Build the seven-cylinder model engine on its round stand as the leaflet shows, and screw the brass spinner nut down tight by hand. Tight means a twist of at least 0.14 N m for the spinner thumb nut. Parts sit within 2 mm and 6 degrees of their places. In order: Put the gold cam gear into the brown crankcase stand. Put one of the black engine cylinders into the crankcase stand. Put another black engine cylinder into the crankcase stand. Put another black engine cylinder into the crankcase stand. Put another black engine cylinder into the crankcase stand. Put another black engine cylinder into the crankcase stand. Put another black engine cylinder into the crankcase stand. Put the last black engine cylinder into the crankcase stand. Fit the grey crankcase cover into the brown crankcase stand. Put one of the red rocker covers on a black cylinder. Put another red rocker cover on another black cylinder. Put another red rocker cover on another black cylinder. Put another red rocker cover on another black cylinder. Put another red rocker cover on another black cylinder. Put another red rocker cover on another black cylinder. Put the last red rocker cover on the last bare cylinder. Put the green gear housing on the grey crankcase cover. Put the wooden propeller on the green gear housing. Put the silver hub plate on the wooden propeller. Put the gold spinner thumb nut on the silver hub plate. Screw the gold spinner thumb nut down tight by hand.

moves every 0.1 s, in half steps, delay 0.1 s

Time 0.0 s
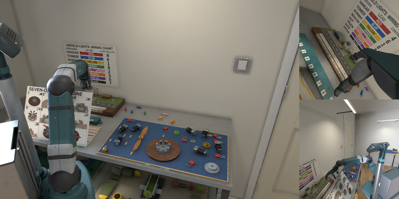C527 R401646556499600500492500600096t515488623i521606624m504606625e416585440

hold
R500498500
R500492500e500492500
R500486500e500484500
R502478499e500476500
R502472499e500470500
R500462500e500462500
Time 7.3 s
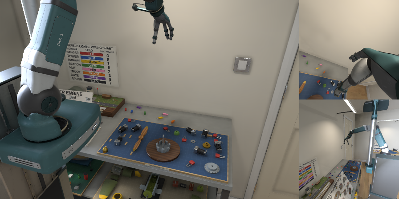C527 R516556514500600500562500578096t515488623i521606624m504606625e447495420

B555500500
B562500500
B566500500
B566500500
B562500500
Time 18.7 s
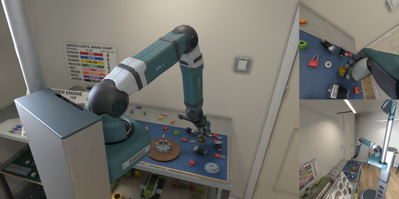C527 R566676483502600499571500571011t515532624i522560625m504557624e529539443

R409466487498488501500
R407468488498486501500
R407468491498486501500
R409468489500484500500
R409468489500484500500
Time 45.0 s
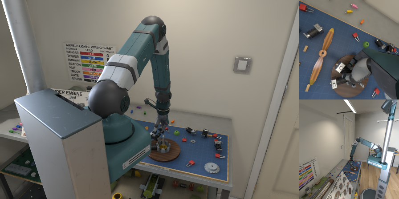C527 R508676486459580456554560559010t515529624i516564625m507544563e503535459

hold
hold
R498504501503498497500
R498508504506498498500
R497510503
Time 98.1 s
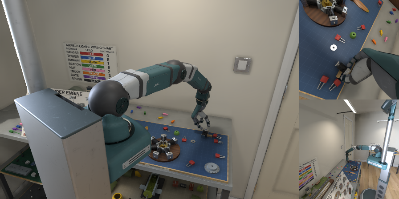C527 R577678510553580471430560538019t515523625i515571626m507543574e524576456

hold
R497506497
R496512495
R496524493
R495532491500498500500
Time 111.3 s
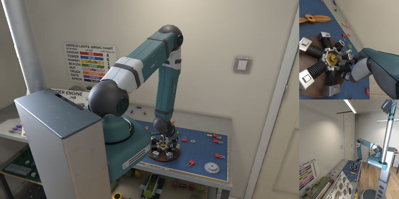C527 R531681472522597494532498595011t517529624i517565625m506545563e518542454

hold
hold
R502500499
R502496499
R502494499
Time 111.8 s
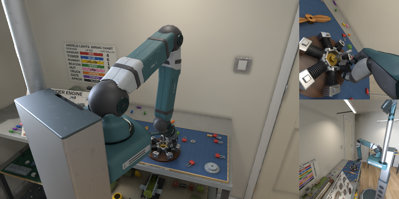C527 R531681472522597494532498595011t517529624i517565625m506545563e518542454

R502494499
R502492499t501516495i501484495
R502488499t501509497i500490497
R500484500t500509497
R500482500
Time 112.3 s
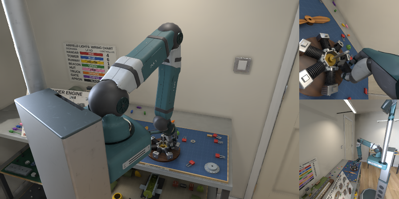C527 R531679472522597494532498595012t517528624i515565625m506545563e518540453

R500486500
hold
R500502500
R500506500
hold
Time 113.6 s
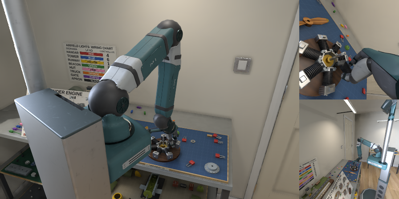C527 R531677472523597494532498595012t517528624i515565625m506545563e518537452

R555490491497500490500
R566500490495500488500
R564522489495500488500
R552540491495498488500
R533554493t501513496i502488496
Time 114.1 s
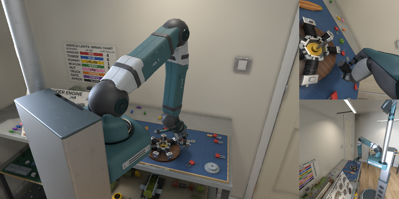C527 R545676469531595491532499595012t515528625i515565625m506545563e524537447

R517554496497500497500t501516496i502485496
R506544498t501518495i502483495
R502530499t501520494i503481494
hold
R500504500
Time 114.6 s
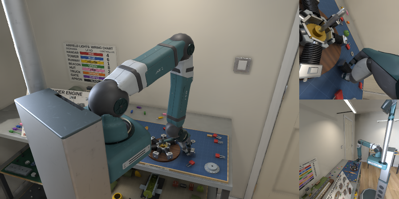C527 R549688468533594489531500595011t515529624i515565625m506545563e529549448

hold
hold
Rt501515496i502485496
Rt501505499i501495499
Rt500499500i500501500
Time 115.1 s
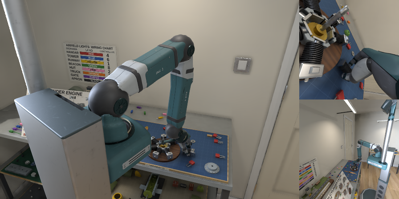C527 R549688469534594489531500595012t515529624i515565625m506545563e529550448

Rt500497500i500503500
Rt500495500i500504500
hold
Rm500500501
Rm500499505
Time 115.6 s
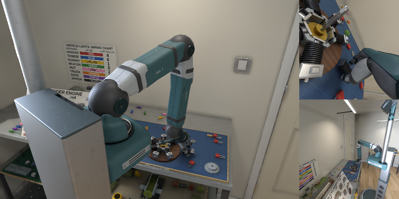C527 R549688469534594489531500595019t515524625i515570626m506545563e529550448

Rm500498507
R500498500m500498508
Rm500500503
R500496500m500500502
R500496500m500500502
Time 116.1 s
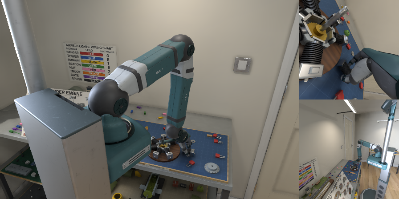C527 R549688469534594489531500595019t515523625i515570626m506543571e529550448

R500490500m500500502
R499482498m500500502
R500466500501502502500m500500502
R501456502502506506500
R503452500503518516500
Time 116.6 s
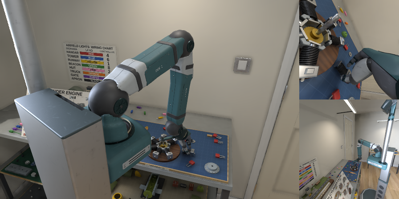C527 R549683469533594489532499595019t515523625i515570626m506543573e528546448

R506458501506532526500
R507472499509548539500
R510486500510562546500
R510494500508570551500
R509498498506574549500
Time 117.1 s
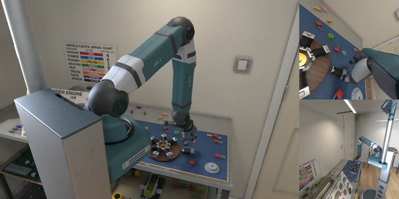C527 R549676469499599490565508576019t515523625i515570626m506543574e526534442

R507498496505576547500
R506500498503578544500
R505500496500578541500
R503502495498578538500
R502502493495580535500
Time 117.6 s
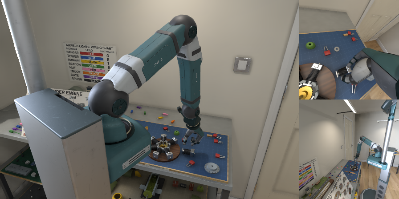C527 R549676469459591508590539521019t515523625i515570626m506543574e528532440

R502500493491580533500
R501500494488578530500
R499500496486578527500
R497500497482578525500
R496498498479576522500
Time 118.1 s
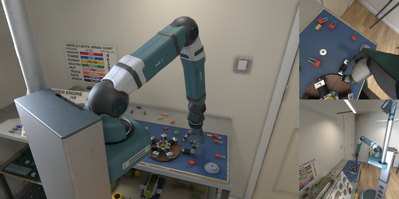C527 R548675469451580534568560458019t515523625i515570626m506543574e529533439

R494498499476576517500
R493498501471574516500
R493498501469572513500
R493498504466570509500
R491498505464568506500
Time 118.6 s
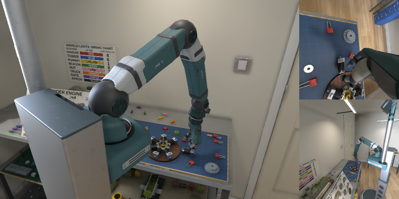C527 R548675469464583543522553418019t515523625i515570626m506543574e529536442

R491500505461564503500
R494506505466554499500
R495512504473542499500
R498514501482526500500
R500514500490512500500
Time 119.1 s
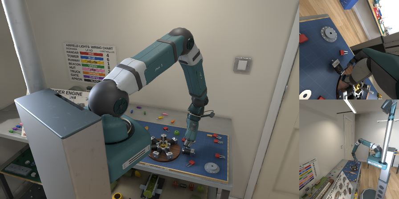C527 R546677469483594530472524407019t515523625i515570626m506543574e528544447

R500510500497504500500
hold
R500500500500500500500
hold
hold
R503506497
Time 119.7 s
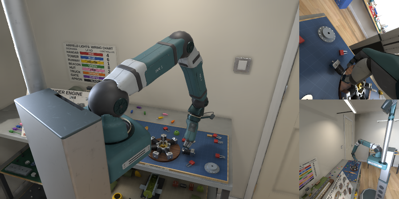C527 R547678469484595528469522407019t515523625i515570626m506543574e528547448

R507512496
R513520494500502500500
R518528493
R515534493500502500500
R509534495
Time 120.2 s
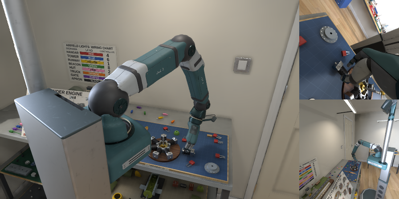C527 R549682469484595528468522408019t515523625i515570626m506543574e530550447

R504526499500500500500
R500518500
hold
hold
hold
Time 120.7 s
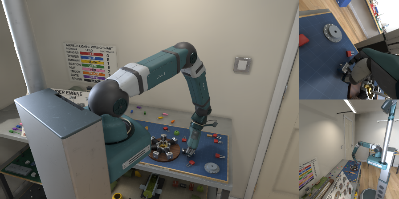C527 R550688468483594528467522408019t515523625i515570626m506543574e532556448

R500500500
Rt500506500i500494500
hold
Ri500494500
Rt500501500i500498500
Rt501509497i501491497m500501499
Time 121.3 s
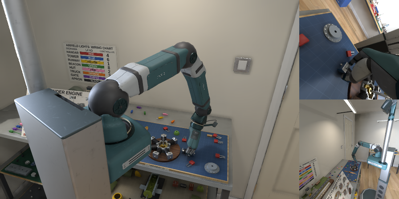C527 R550688468483594528467522408013t515527625i515566626m506543574e531556448

Rt501518495i502482494m500500497
Rt502524492i504477491
Rm500500497
Ri504477492m500500497
Rm500500497
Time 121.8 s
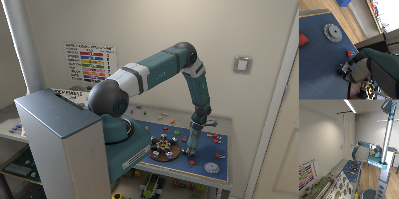C527 R550688468483594528467522408010t515529624i517564625m506543570e531556448

Rm500500497
R500494500
R500484500t503523492m500500497
R498470501
R494458502m500500497
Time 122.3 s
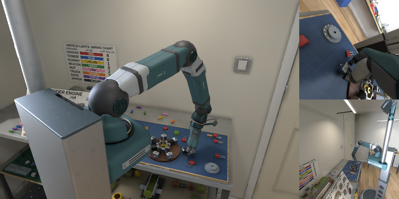C527 R550686468484594528467522408010t515529624i517564625m507543566e531555447

R483450504499500498500
R467450507496498498500
R448462509496496498500m500501499
R438478512493494498500
R438494512493496498500
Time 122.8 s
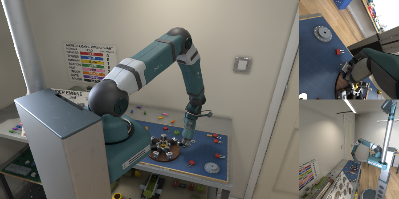C527 R542675469485595526469520407010t515529624i517565626m507544564e526544448

R446504510495496497500
R465510505
R483510501
R494506499498498501500
hold
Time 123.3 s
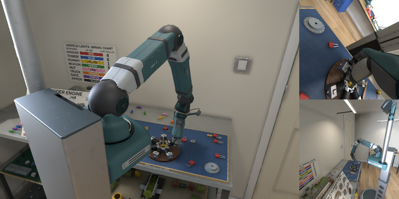C527 R532676472486596523472518406011t515529624i517565626m507544563e519542453

hold
R502500499
R502502499t504523492m500501499
R502508499503502497500
R502514499505502496500
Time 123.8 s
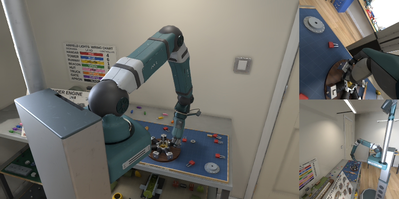C527 R532677471485596522473517405011t515529624i517565626m507545563e519543454

R502514499503502497500
R502510499
R500506500
hold
R497502503
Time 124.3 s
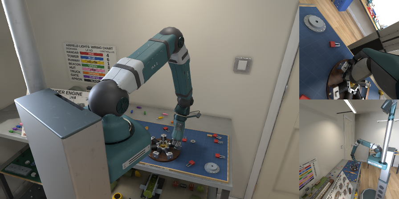C527 R532680471487596524472520406011t516529624i517565625m507545562e519544454

R496502501
R494502502500498500500
hold
R498502501
R502504499
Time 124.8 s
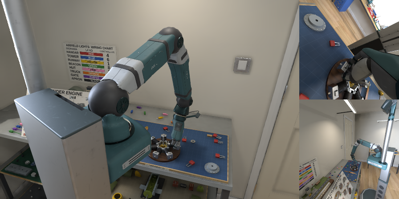C527 R531680472487596524473520406011t517529624i516565626m507545562e519544454

R503504500
R501504502
R500504500
R500502500
hold
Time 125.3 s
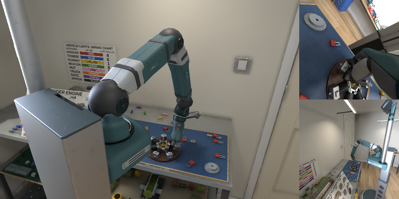C527 R532681471487596524473520406011t516529624i516565626m507545562e519545454

hold
R501498502502502499500
R503494500
R503492500
R501492502500500500500
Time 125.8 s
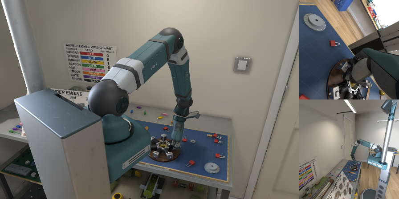C527 R532680471488596524472520406011t516529624i516565626m507545562e519545454

R501490502
R501486502
R500482500
R498482501
R498486501
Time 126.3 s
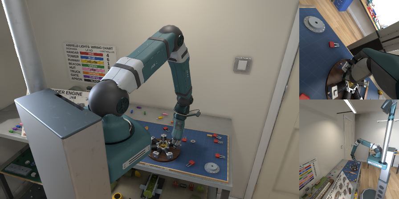C527 R532677471488596524472520406011t517529624i516565626m507545562e519542453

R500492500
R500500500
R500504500
R500504500
R500502500
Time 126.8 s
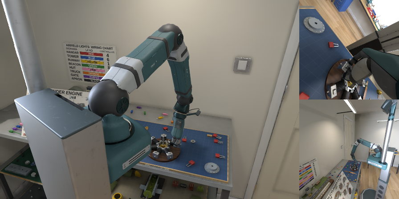C527 R532676472488596524472520406011t517529624i516565626m507545562e518541453

hold
hold
R502508499501498502500
R503514497501496502500
R503516497
R501512502
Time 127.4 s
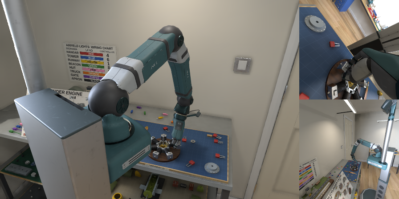C527 R532678471487596525473520406011t517529624i517565626m507545562e519543453

R498506501500498500500
R497504503
R496502501
R496502501
R496502501t502522493
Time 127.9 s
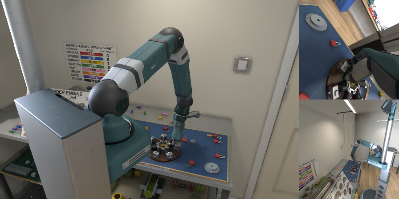C527 R532680472486596525474520406011t517529624i516565626m507545562e519544454

hold
R500502500
R502502499
R502504499
R500504500
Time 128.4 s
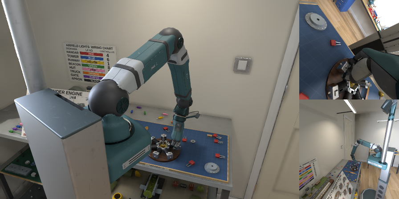C527 R531681472486596525474520406011t517529624i517565626m507545562e519545454

R500504500
hold
hold
hold
R500502500
R501504502
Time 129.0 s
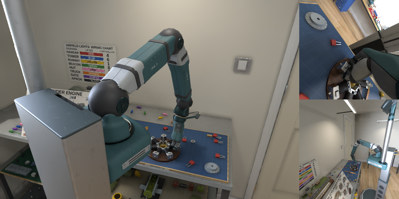C527 R531681472486596525474520406011t517529624i517565626m507545562e519545454

R501506502
R500506500
hold
hold
hold
R501502502
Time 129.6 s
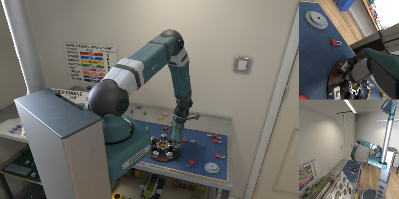C527 R531683472486596525474520406011t517529624i516565626m507545562e520546455

R500506500
R500510500
R500510500
R500508500
R500506500
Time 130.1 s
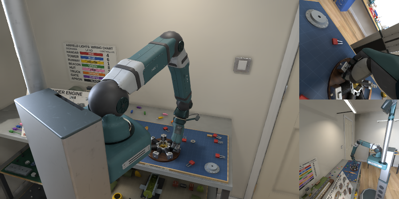C527 R532684472486596525474520406011t517529624i516565626m507545562e520548455

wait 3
Rt501511497i501488496
Rt499500500i500499500
Rt500498500i500502500
R498500501t500496500i500504500
Rt500495500i500505500m500499503
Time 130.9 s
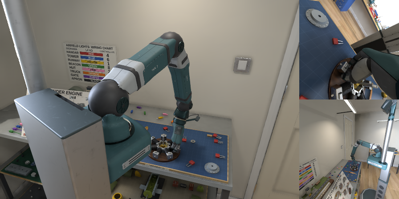C527 R532685472486596525474521406014t516527625i516566626m507545562e520549455

Ri500505500m500499506
Rt499498500i499502500m500500507
Rm500500506
Rm500500505
R500498500m500499504
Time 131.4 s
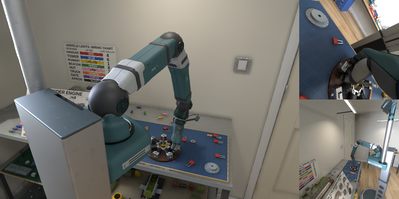C527 R531685472486596525474520406020t515523624i515571626m507544570e520549455

Rm500499503
R500496500
hold
hold
R502494499
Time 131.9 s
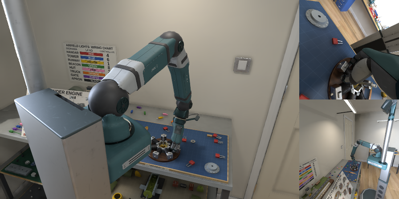C527 R531684472486596525474520406020t515522624i515571626m507543574e520548455

R502486499m500500501
R503478497503498500500
R506470495507492502500
R514466489515484503500
R523472481524472504500
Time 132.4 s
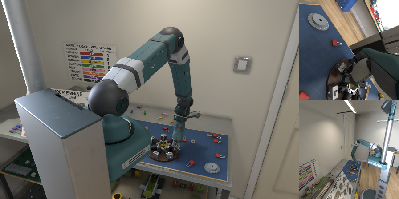C527 R532680471485595526476522406020t515522624i515571626m507543574e520544454

R534482475533462502500
R543492470537452501500
R544498469537446495500
R544498469536444491500
R543498470533442486500
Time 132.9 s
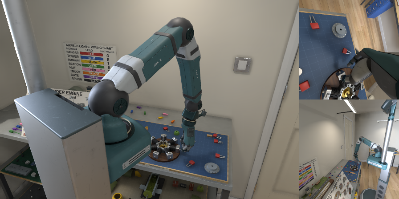C527 R542676465470584545514550415020t515522624i515571626m507543574e526535443

R542498473529438482500
R544498475525438477500
R544496475521436475500
R544496475516436472500
R542494473512434467500
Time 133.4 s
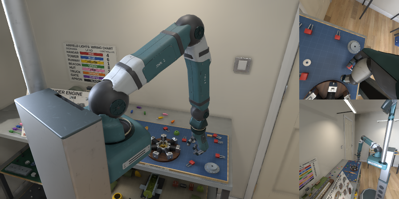C527 R553675458460581543563559449020t515522624i515571626m507543574e533531433

R541494474508434465500
R541494474502434462500
R541496474498434460500
R539496476494434458500
R538496477489434458500
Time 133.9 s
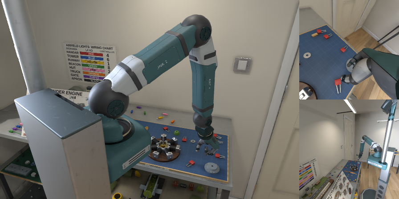C527 R563674451468592524594534498020t515522624i515571626m507543574e537531426

R535496476485436456500
R529502479483444457500
R524510483485454463500
R517516486487468475500
R511516491492482484500
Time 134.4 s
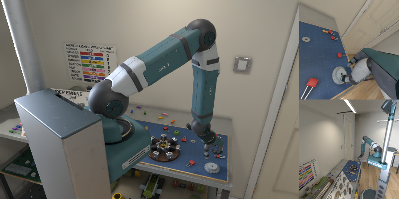C527 R572675445496600501590503543020t515522624i515571626m507543574e540533424

R505512496496492493500
hold
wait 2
Rt500499500i500502500
Rt500492501i501510501m499501509
Rt500480501i503522501m498514534
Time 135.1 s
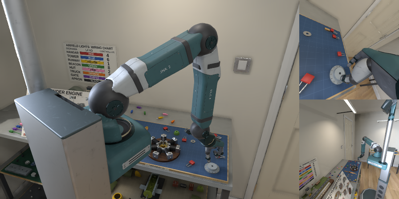C527 R573677444501600498588500548020t515522624i515571626m507543574e541536424

Rt500471500i507528500m497543548
Rt500473498i504523498m499557540
Ri506514497m502549518
Rm503527502
Rm502511499
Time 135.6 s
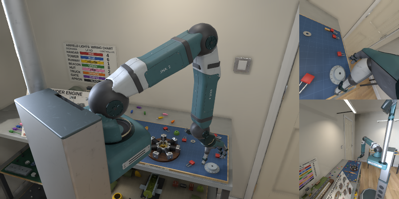C527 R573677444501600498588500548096t515489624i522603625m505599626e541536424

hold
hold
hold
R500504500t500508501i500498500m500496500
R500508500t500516501i500490500m500488500
R501516502t500515501
